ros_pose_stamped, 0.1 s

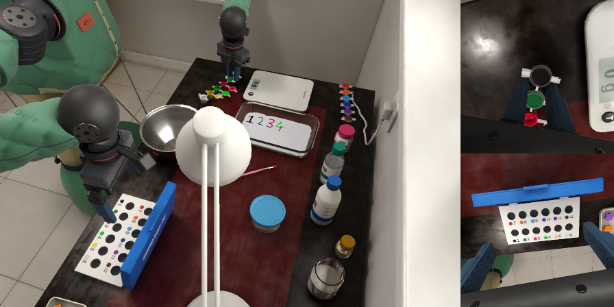R 547 -647 233, 0 0 -100, 0 -100 0, 110. L 629 16 28, 0 0 -100, 85 -52 0, 21. Camera 839 -979 804, -14 63 -76, 98 21 -1
right_pose: {position: {x: 0.5469, y: -0.6471, z: 0.2333}, orientation: {x: -1.000, y: 0.000, z: 0.001, w: 0.001}}
right_gripper: {position: 0.1100}
left_pose: {position: {x: 0.6290, y: 0.0165, z: 0.0283}, orientation: {x: -0.872, y: -0.489, z: 0.001, w: 0.002}}
left_gripper: {position: 0.0214}

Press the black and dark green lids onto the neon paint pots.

right_pose: {position: {x: 0.5469, y: -0.6471, z: 0.2334}, orientation: {x: -1.000, y: 0.000, z: 0.001, w: 0.001}}
left_pose: {position: {x: 0.6290, y: 0.0166, z: 0.0285}, orientation: {x: -0.872, y: -0.489, z: 0.001, w: 0.002}}
left_gripper: {position: 0.0000}
